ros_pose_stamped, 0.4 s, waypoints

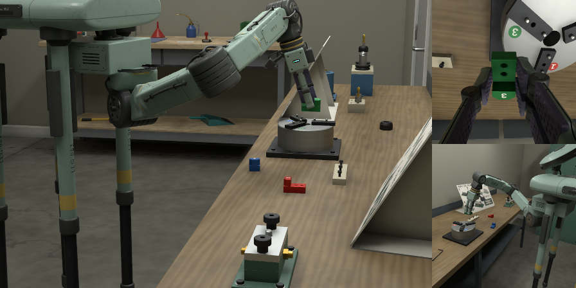R 632 248 163, 26 16 -95, -36 93 6, 28. Base. Camera 1255 -1540 492, -44 87 -23, 89 45 -1
pose: {position: {x: 0.6323, y: 0.2484, z: 0.1626}, orientation: {x: -0.174, y: 0.972, z: 0.058, w: 0.146}}
gripper: {position: 0.0276}
base: {forward: 0.0000, left: 0.0000, turn_left: 0.000}

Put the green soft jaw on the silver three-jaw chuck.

pose: {position: {x: 0.6326, y: 0.2474, z: 0.1629}, orientation: {x: -0.170, y: 0.973, z: 0.057, w: 0.145}}
gripper: {position: 0.0000}
base: {forward: 0.0030, left: 0.0074, turn_left: 0.000}
